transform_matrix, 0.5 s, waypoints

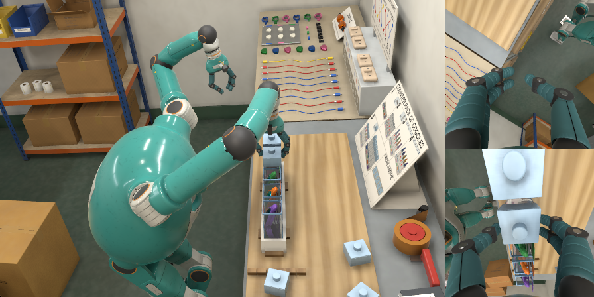R 411 84 208, 0 -3 -100, 100 -1 0, 58, tips 0 -37 145, 12 37 147, -12 37 147. L 228 422 269, 18 0 -98, -85 -50 -16, 16, tips 0 17 145, 12 -16 146, -12 -16 147. Base. Camera 464 -1205 1220, -13 79 -60, 99 9 -11
right matrix: 0.014 1.000 0.001 0.411 1.000 -0.014 -0.028 0.084 -0.028 0.002 -1.000 0.208; gripper: 0.058; thumb: 0.000 -0.037 0.145; index: 0.012 0.037 0.147; middle: -0.012 0.037 0.147
left matrix: 0.490 -0.853 0.179 0.228 -0.867 -0.498 0.004 0.422 0.086 -0.157 -0.984 0.269; gripper: 0.016; thumb: 0.000 0.017 0.145; index: 0.012 -0.016 0.146; middle: -0.012 -0.016 0.147
base: 0.000 0.000 0.000

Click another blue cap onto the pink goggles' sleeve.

right matrix: 0.014 1.000 -0.006 0.412 0.999 -0.014 -0.029 0.084 -0.029 -0.006 -1.000 0.207; gripper: 0.080; thumb: 0.000 -0.050 0.145; index: 0.012 0.047 0.147; middle: -0.012 0.047 0.147
left matrix: 0.482 -0.857 0.181 0.227 -0.871 -0.491 -0.007 0.422 0.095 -0.154 -0.983 0.269; middle: -0.012 -0.016 0.146
